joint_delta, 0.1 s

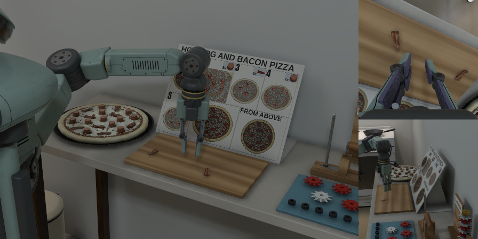R joints -19 112 80 97 67 97 -102, 636 -273 74, 0 0 -100, -34 94 0, 27. Torso joints 563. Camera -501 -775 711, 82 39 -41, 44 -90 3

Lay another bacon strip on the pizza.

R564499525477506484471500
